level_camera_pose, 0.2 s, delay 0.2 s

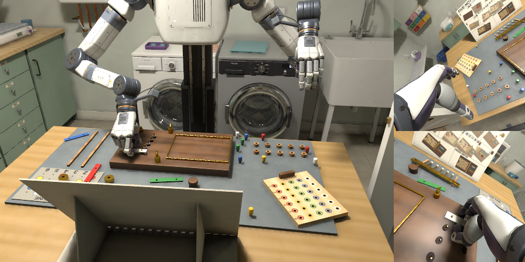R -218 595 947, 16 99 -2, -19 1 -98, 15, tips 17 26 106, 17 68 107, 6 44 73, -10 42 63, -21 39 57. L 327 378 1019, 0 100 0, 12 0 99, 96, tips 15 12 123, 21 -106 124, 4 -106 125, -13 -107 122, -28 -104 102. Base. Camera 1490, -1 48 88, 100 2 0
R446649487516599498481501402015t500500500i500500500m500500500r500500500l500500500 L582595505500600500512500599096t500500500i500500500m500500500r500500500l500500500 B500500500

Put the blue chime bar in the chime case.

R446647487514599498482501402015i501500500r500500503l500500502
